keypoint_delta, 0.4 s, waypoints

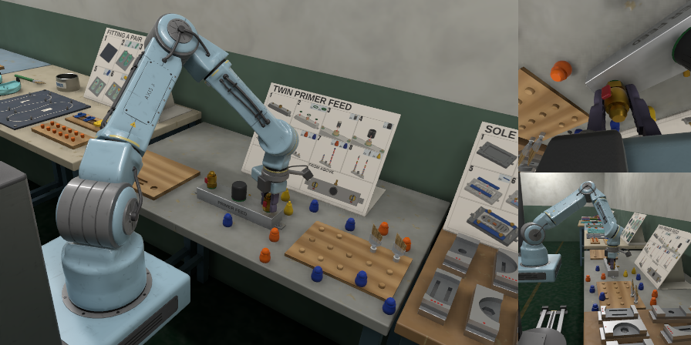R 76 607 950, 0 100 0, -56 0 83, 28. Base. Camera 662, 3 47 88, 100 -7 0

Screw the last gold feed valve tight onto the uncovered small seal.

R500500499506500491495500508 B500500500
